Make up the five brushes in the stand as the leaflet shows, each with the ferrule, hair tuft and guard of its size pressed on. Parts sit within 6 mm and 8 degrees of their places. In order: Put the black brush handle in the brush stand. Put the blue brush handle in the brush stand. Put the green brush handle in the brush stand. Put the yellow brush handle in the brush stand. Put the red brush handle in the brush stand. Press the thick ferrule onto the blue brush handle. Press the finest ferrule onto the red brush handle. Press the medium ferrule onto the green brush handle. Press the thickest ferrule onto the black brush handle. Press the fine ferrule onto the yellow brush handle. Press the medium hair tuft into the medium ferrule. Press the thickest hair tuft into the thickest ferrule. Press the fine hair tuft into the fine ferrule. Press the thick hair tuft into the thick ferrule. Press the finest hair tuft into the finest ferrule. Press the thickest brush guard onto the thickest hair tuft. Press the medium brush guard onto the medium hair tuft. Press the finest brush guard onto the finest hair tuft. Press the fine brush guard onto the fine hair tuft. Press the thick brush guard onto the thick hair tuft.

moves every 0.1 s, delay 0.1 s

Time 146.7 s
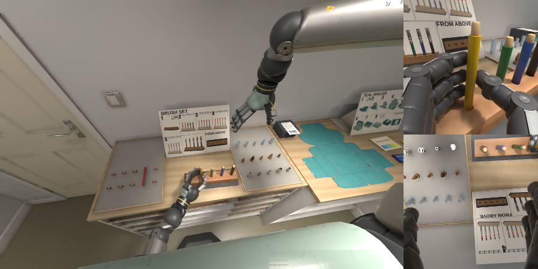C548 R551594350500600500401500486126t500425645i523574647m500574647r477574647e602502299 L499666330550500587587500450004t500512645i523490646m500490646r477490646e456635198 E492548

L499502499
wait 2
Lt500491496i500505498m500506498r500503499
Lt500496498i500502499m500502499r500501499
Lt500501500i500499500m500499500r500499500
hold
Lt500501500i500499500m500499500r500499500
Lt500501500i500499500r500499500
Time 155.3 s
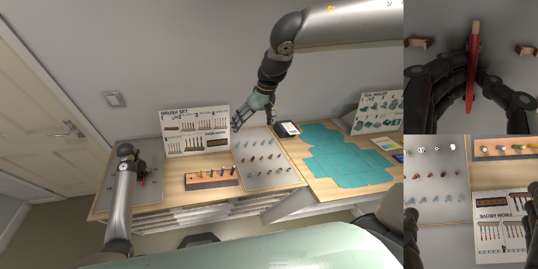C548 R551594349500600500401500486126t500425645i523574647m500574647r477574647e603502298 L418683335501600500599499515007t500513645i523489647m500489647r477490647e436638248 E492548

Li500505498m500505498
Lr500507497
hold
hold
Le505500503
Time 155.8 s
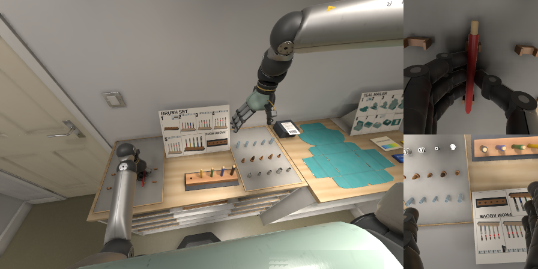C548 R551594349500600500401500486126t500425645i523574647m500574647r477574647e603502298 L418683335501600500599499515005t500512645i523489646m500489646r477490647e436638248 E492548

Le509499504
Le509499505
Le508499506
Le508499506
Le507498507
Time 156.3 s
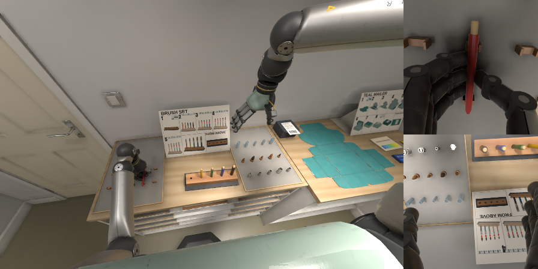C548 R551594349500600500401500486126t500425645i523574647m500574647r477574647e602502298 L418683335501600500599499515005t500512645i523489646m500489646r477490647e440638249 E492548

Le507497508
hold
L500498499
L499496499
L500494499
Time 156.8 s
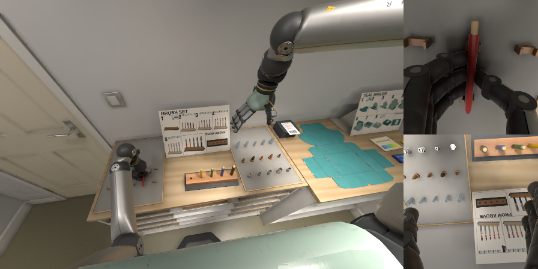C548 R551594349500600500401500486126t500425645i523574647m500574647r477574647e603502298 L418682335501600500599499515005t500512645i523489646m500489646r477490647e443637251 E492548

L500491499502500501500
L500489499505500501500
L500486500510500501500
L500484502515500502500
L500486502517500503500
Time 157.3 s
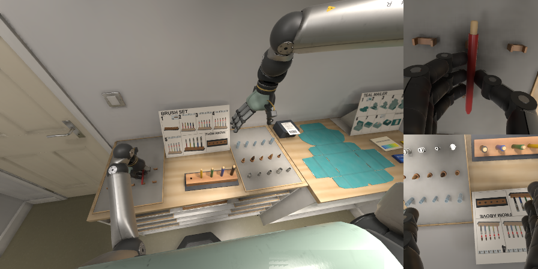C548 R551595349500600500401500486126t500425645i523574647m500574647r477574647e603502298 L418677336499599511599499515005t500512645i523489646m500489646r477490647e445638248 E492548

L499488501516501503500
L499489502515502502500
L501490504514502501500
L503491504514503501500
L503491504514505501500
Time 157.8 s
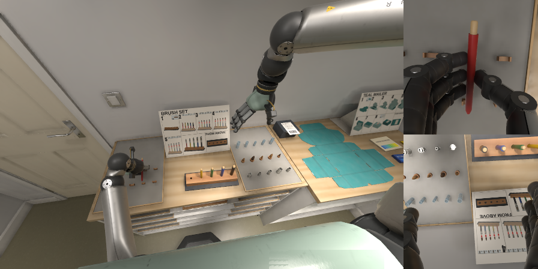C548 R551594349500600500401500486126t500425645i523574647m500574647r477574647e602502298 L418670339496592539599500512005t500512645i523489646m500489646r477490647e447640236 E492548

L504491504514506501500e505501487
L506492505514506500500
L506493504514506500500e504500487
L507493504514507500500
L507493503514507500500
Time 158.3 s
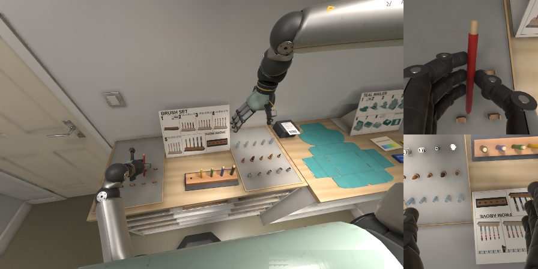C548 R551594349500600500401500486126t500425645i523574647m500574647r477574647e602502298 L421666342500579562600499501005t500512645i523489646m500489646r477490647e451640228 E492548

L508493503514507499500
L509493502514506499500e501499486
L509493502514506499500
L511494500514506499500
L513493499514506499500
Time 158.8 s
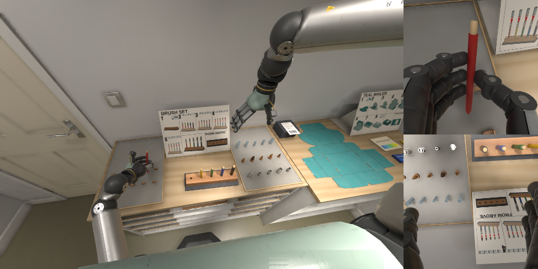C548 R551594350500600500401500486126t500425645i523574647m500574647r477574647e602502298 L426662345509560579599500488005t500512645i523489646m500489646r477490647e453640221 E492548

L516493497515506498500e502498482
L518493494516506497500e495497477
L522492492517506496500
L525492491517506495500
L528493489516507495500
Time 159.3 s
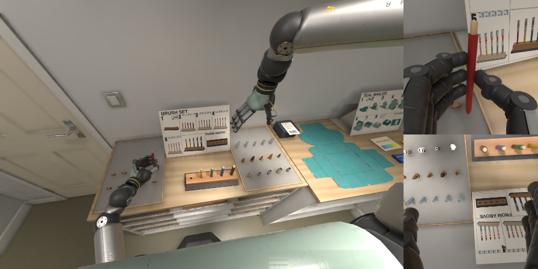C548 R551594350500600500401500486126t500425645i523574647m500574647r477574647e602502298 L437658343521534591597500477005t500512645i523489646m500489646r477490647e454638210 E492548

L530494488515507496500
L530494487514506496500e498496483
L531495487512506496500e492497482
L531497486509506497500
L531497487507506498500
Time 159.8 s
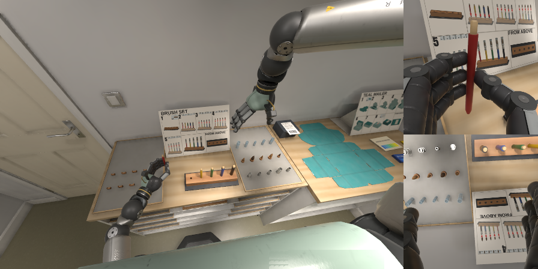C548 R551594350500600500401500486126t500425645i523574647m500574647r477574647e602502298 L454654337534509594594500466005t500512645i523489646m500489646r477490647e456635201 E492548

L531500489505505498500
L532502491503505498500e497497492
L533505490502505499500e494497491
L534507488502504499500
L533508489501503499500
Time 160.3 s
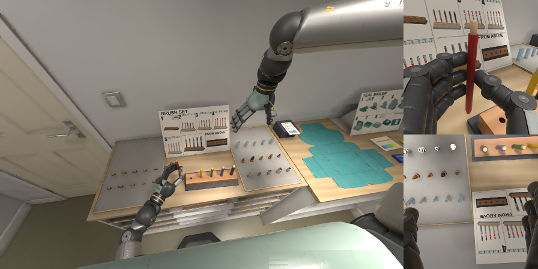C548 R551595350500600500401500486126t500425645i523574647m500574647r477574647e602502299 L472655331543501590590500457005t500512645i523489646m500489646r477490647e457633196 E492548

L531508491501503500500e498499495
L524507493e492500496
L514505495500502500500t500490496i500506497r500506498
L506501497
hold
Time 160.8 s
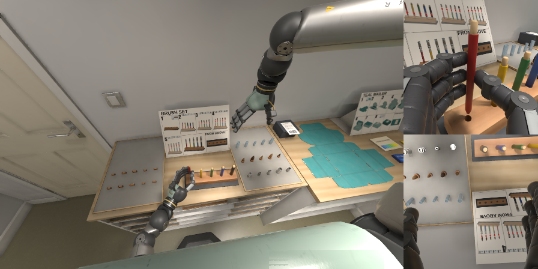C548 R551595350500600500401500486126t500425645i523574647m500574647r477574647e602502299 L485659328546500589589500454005t500512645i523489646m500489646r477490647e457632193 E492548

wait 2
L499500499
hold
L498500499
L498501498
L498501498
L498501498501500501500
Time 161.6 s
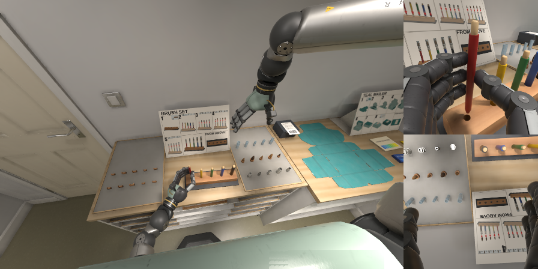C548 R551595350500600500401500486126t500425645i523574647m500574647r477574647e602502299 L485659328547500589589500453005t500512645i523489646m500489646r477490647e457632193 E492548

L498502498
L498502499
L498503499
L499503499
L499504499
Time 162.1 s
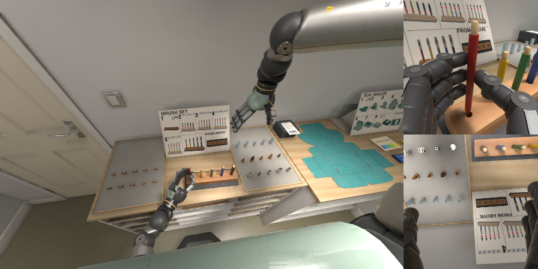C548 R551595350500600500401500486126t500425645i523574647m500574647r477574647e602502299 L485661328547500589589501454005t500512645i523489646m500489646r477490647e456632193 E492548

L499504499
L499504499
L499504499
L499504499
L500505499
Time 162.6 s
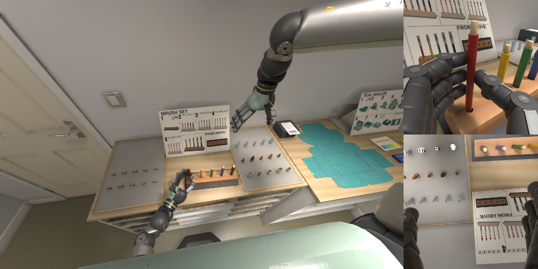C548 R551595350500600500401500486126t500425645i523574647m500574647r477574647e602502299 L484663328547500589589501453005t500512645i523489646m500489646r477490647e455633194 E492548

L500505498
L499505498
L499505499
L499504499
L500503499
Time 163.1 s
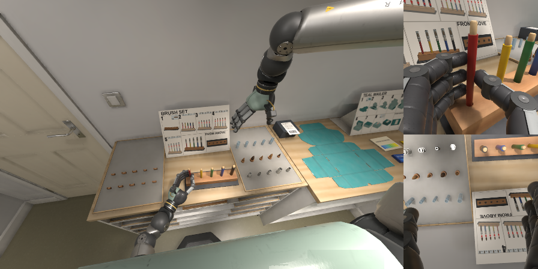C548 R551595350500600500401500486126t500425645i523574647m500574647r477574647e602502299 L485666328547500589589501453005t500512645i523489646m500489646r477490647e455633195 E492548

L500502499
Li500505499m500505498
hold
hold
Lt500493498i500504499m500504499r500504499
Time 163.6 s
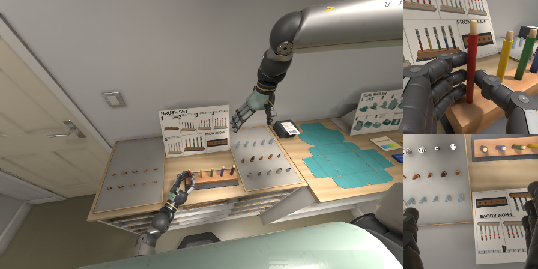C548 R551595350500600500401500486126t500425645i523574647m500574647r477574647e602502299 L485668328546500589589501454005t500512645i523489646m500489646r477490647e455634195 E492548

Lt500498499i500501499m500501499r500501499
Lt500501500i500499500m500499500r500499500
hold
Lt500501500i500499500m500499500r500499500
Li500499500m500499500r500499500
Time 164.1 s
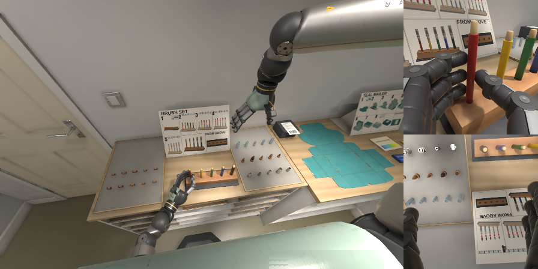C548 R551595350500600500401500486126t500425645i523574647m500574647r477574647e602502299 L485668328547500589589501453008t500513645i523488646m500488646r477489647e455634195 E492548

Lt500503500i500496500m500497500r500497500
Lt500507500i500493500m500493500r500492500
Lt500509499i500491500m500491500r500490499
Li500494500
Lt500505500
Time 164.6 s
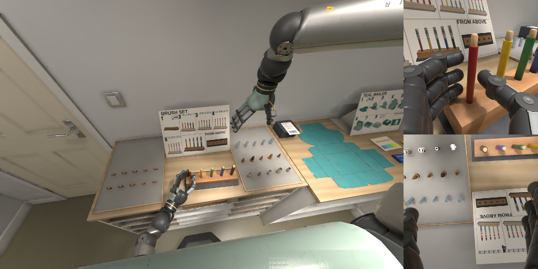C548 R551595350500600500401500486126t500425645i523574647m500574647r477574647e602502299 L485668328547500589589501453019t500519645i523481646m500482646r477482647e455634195 E492548

Lr500498500
hold
hold
L499500498
L497499496
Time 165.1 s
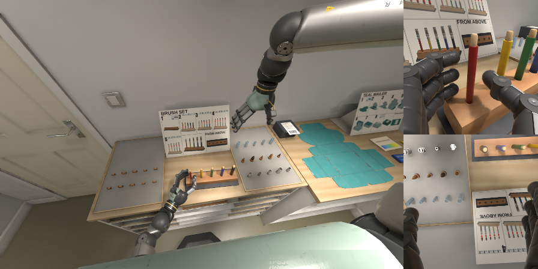C548 R551595350500600500401500486126t500425645i523574647m500574647r477574647e602502299 L485668328547500589589501453028t500523645i523478646m500478646r477478646e455634195 E492548

L495499493
L493498488
L492497484
L493497486
L496498491
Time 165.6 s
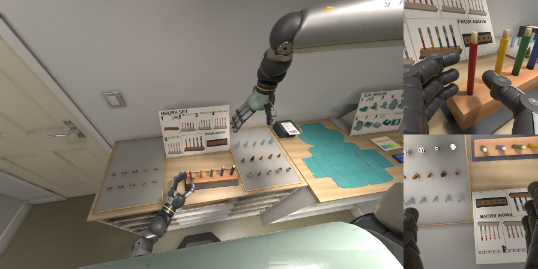C548 R551595350500600500401500486126t500425645i523574647m500574647r477574647e602502299 L482667323546500589589501454028t500523645i523478646m500478646r477478646e454632191 E492548

L498498496
L499499498
hold
hold
L498497496501499499500t500502500i500498500m500498500r500498500
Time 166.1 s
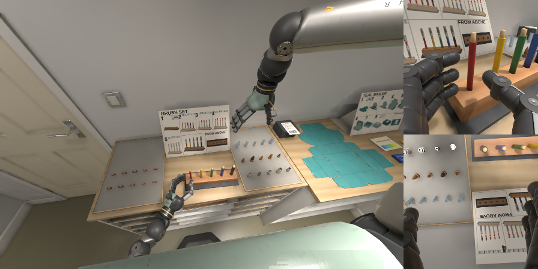C548 R551595350500600500401500486126t500425645i523574647m500574647r477574647e602502299 L481667321546500589589501454028t500523645i523478646m500478646r477478646e453631189 E492548

L497493491502498499500t500506500i500494500m500494500r500494500
L496488484503497499500t500509500i500491500m500491500r500491500
L495483478504496498500t500511500i500489500m500489500r500489500
L493480473505495498500t500512500i500488500m500489500r500489500
L492478470507494497500t500512500i500488500m500489500r500489500
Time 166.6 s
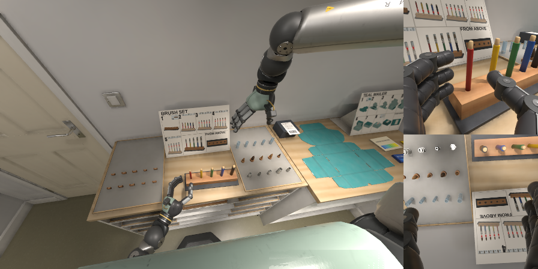C548 R551595350500600500401500486126t500425645i523574647m500574647r477574647e602502299 L480662315543496590590501457043t500531645i523470647m500470646r477470646e455627183 E492548

L491477469507494497500t500513500i500488500m500488500r500488500
L489477469507494497500t500513500i500488500m500488500r500488500
L489477469507494497500t500513500i500488500m500488500r500488500
L491477469507494497500t500513500i500488500m500488500r500488500
L491477469507494497500t500513500i500489500m500488500r500488500
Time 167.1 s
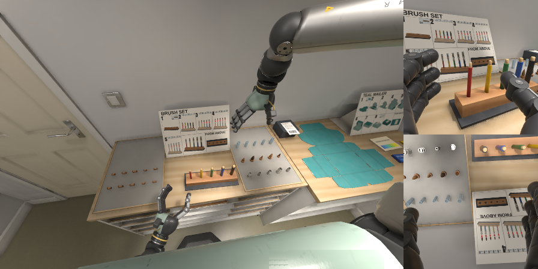C548 R551595350500600500401500486126t500425645i523574647m500574647r477574647e602502299 L474649299532483593595501468078t500548645i523452647m500453647r477453647e460616169 E492548

L491478470507494497500t500513500i500489500m500488500r500488500
L492479474507494498500t500512500i500489500m500489500r500489500
L492482477506495498500t500512500i500489500m500489500r500489500
L495487484504497498500t500512500i500489500m500489500r500489500
L497492490503498499500t500506501i500491500m500492500r500492500
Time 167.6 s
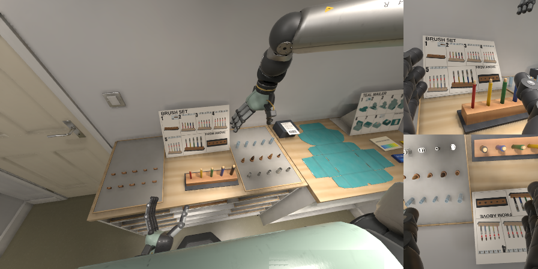C548 R551595350500600500401500486126t500425645i523574647m500574647r477574647e602502299 L470638284521472594598500478114t500566646i523435647m500434647r477434647e463603159 E492548

L498496495t500506499
Li500499500
hold
hold
B500496500
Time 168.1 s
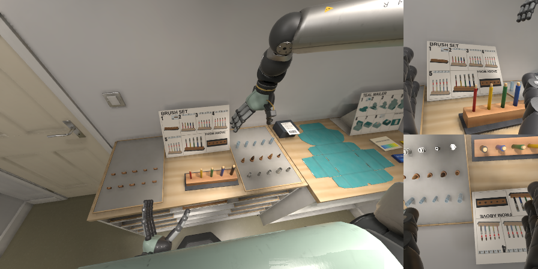C548 R551595350500600500401500486126t500425645i523574647m500574647r477574647e602502299 L469636282519469593598500480126t500575645i523426647m500426647r477426647e463601158 E492548

B500485500
B500471500
L505499499500500500500 B500459500
B500452500
B500452500
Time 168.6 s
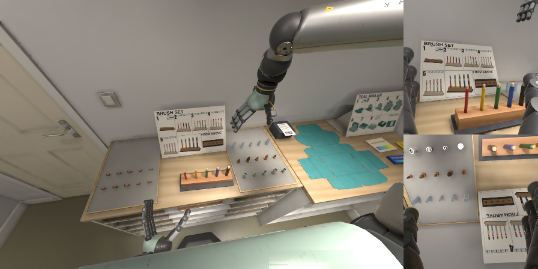C548 R552594350501600500401501486126t500425645i523574647m500574647r477574647e605502299 L470636282519469593598499480126t500576645i523426647m500426647r477426647e466601158 E492548

B500459500
B500471500
B500486500
hold
hold
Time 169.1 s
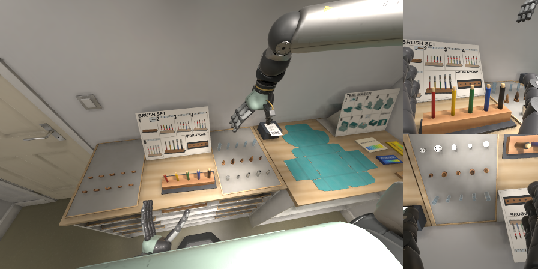C548 R549595350499600500401499486126t500425645i523574647m500574647r477574647e598502299 L467635281519469593598500480126t500576645i523426647m500426647r477426647e460601158 E492548

hold
hold
hold
hold
hold
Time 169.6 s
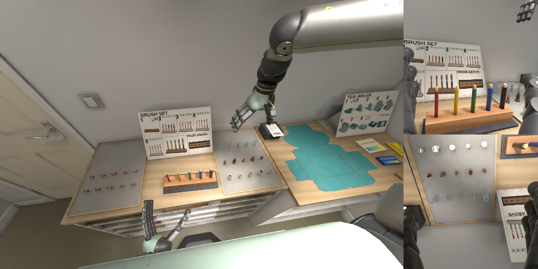C548 R551595350500600500401500486126t500425645i523574647m500574647r477574647e602502299 L469636282519469593598500480126t500576645i523426647m500426647r477426647e464601158 E492548

hold
hold
hold
R500503499e500504500 L500503499e500504500
R501511499e500512500 L501511499e500512500
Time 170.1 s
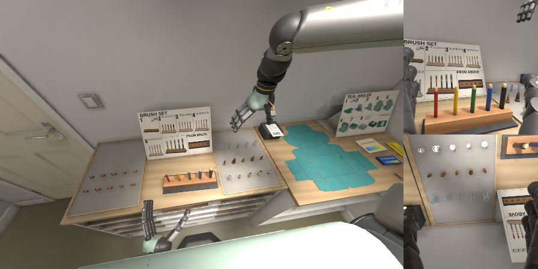C548 R551594350500600500401500486126t500425645i523574647m500574647r477574647e602502299 L469636282519469593598500480126t500576645i523426647m500426647r477426647e464601158 E492548

R500519499e500519500 L500519499e500519500
R499522499e500522500 L499522499e500522501
R499521498e500522500 L499522499e500522500
R499517498e500520499 L499518499e501519499
R499509498 L499510498
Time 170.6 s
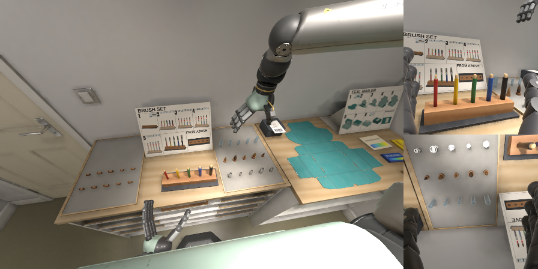C548 R551595350500600500401500486126t500425645i523574647m500574647r477574647e602503299 L469636282519469593598500480126t500576645i523426647m500426647r477426647e463602158 E492548

hold
hold
hold
hold
hold
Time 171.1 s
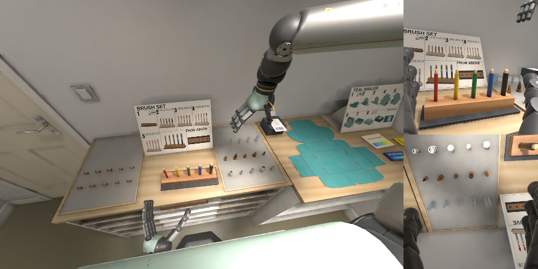C548 R551595350500600500401500486126t500425645i523574647m500574647r477574647e602502299 L469636282519469593598500480126t500576645i523426647m500426647r477426647e463602158 E492548

Ri500503499r500503499 L500499499
Ri500511495r500511495
Ri500517491r500517491
Ri500521487r500521487 L499500499
Ri500516489r500516489
Ri500511492r500511492
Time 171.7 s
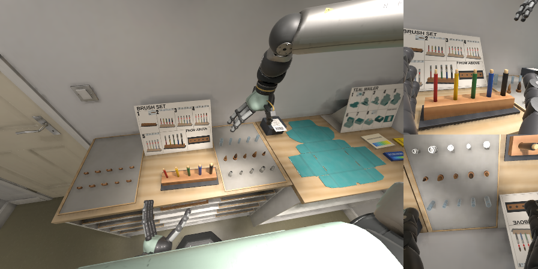C548 R551595350500600500401500486126t500425645i523589639m500574647r477589639e602502299 L469636282519469593598500480126t500576645i523426647m500426647r477426647e463602158 E492548

Ri500507495r500507495
Ri500505496r500505496
hold
hold
R501498499i500502498r500502498
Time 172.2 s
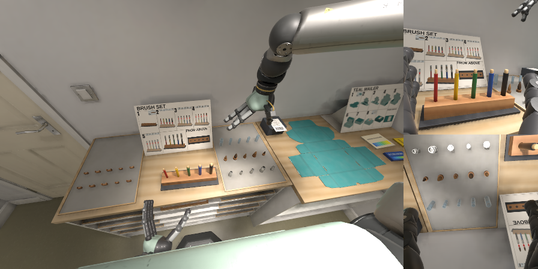C548 R551595350500600500401500486126t500424645i523601630m500574647r477601630e602502299 L469636282519469593598500480126t500576645i523426647m500426647r477426647e463602158 E492548

R504496500501501500500
R507494500502502500500
R510493500502502500500
R512492501502503500500e506496490
R515491502503503500500
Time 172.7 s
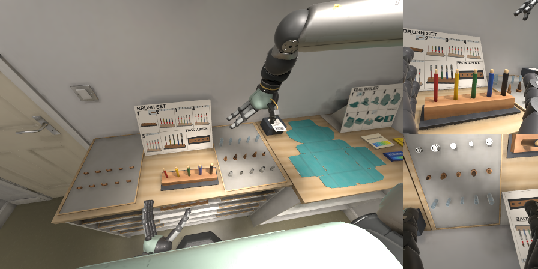C548 R554593351500600502401500488126t500424645i523601631m500574647r477601631e604502297 L469636282519469593598500480126t500576645i523426647m500426647r477426647e463602158 E492548

R517489501504504500500e510496485
R519488500504504500500
R522487500504505501500e513496481
R524486500504505501500
R524486498505506501500e516499477
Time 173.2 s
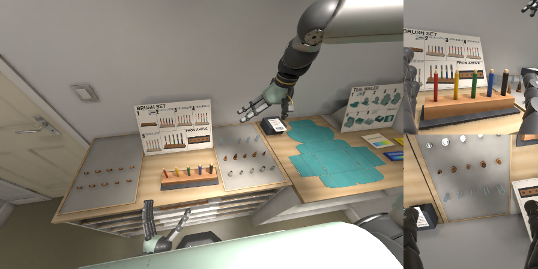C548 R564587352499600508400499496126t500424645i523601631m500574647r477601631e610500289 L469636282519469593598500480126t500576645i523426647m500426647r477426647e463601158 E492548

R525487497505506502500e517500475
R526487496505506503500
R525488495505506503500e518504475
R524489494505506503500e517504473
R523490494505506504500e517508473
